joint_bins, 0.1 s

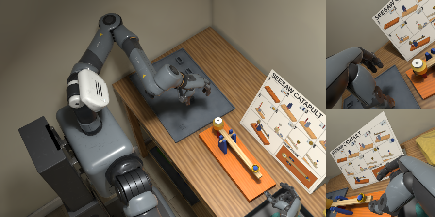R joints -11 59 26 96 116 -70 25, 489 -428 196, 2 93 -37, 97 -11 -23, 31, tips 17 14 124, 26 79 125, 6 44 74, -13 41 66. L joints 81 61 -72 139 56 -90 97, 470 31 254, 0 0 -100, -100 0 0, 70, tips 17 -3 124, 28 -90 125, 6 -90 124, -13 -40 67. Torso joints 631. Camera -1 -751 1562, 21 52 -83, 85 -52 -11

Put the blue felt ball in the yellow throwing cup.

128 129 129 127 129 127 128 82 128 128 128 128 128 128 128 128 128 128 128 128 128 128 128 128 128 128 128 186 128 128 128 128 128 128 128 128 128 128 128 128 128
